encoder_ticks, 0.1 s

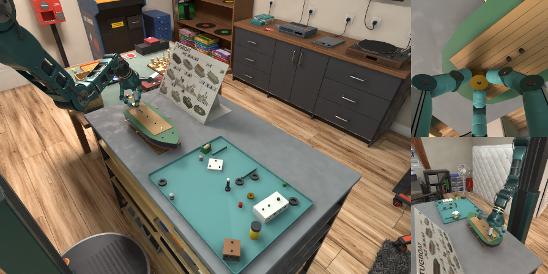R joints -33 21 79 -9 -61 -165, 497 255 937, 0 0 -100, -94 -35 0, 23, tips 0 -21 152, 17 10 151, -17 10 152. Torso joints 828. Base. Camera 36 -767 1586, 52 58 -63, 74 -67 0
1670,2290,2944,1942,1354,165,23,0,-21,152,17,10,151,-17,10,152,828,0,0,2048

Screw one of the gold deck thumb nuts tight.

1660,2292,2937,1896,1345,239,4,0,-8,146,2,1,143,-2,1,143,828,0,0,2048
